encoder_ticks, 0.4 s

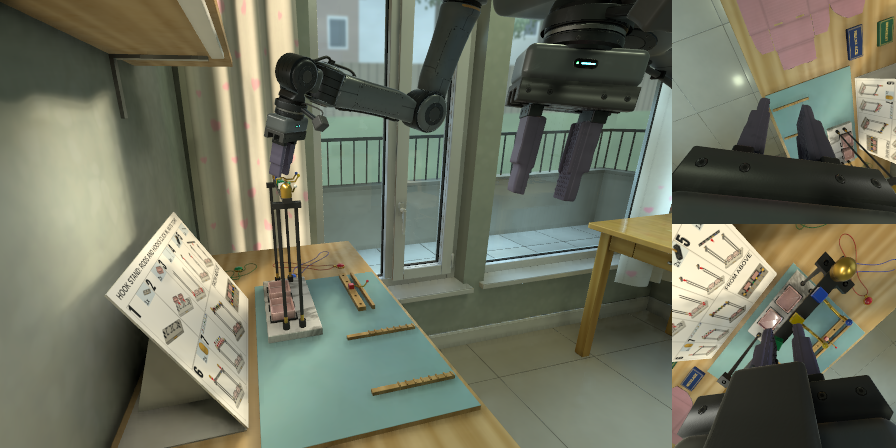R joints 8 10 -5 101 -17 -98 66, 503 -292 362, 19 -21 -96, -71 -70 1, 22. L joints -17 -1 1 133 -3 -107 -123, 342 245 404, 16 0 -99, 81 -57 13, 34. Torso joints 770. Base. Camera 654 490 472, -33 -90 -30, -94 35 -2
2135,2166,1995,3198,1855,933,2799,22,1854,2035,2057,3561,2014,833,646,34,770,0,0,2048

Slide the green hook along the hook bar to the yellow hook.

2195,2212,1865,3151,1991,863,3059,22,1854,2035,2057,3562,2014,833,646,34,770,0,0,2048
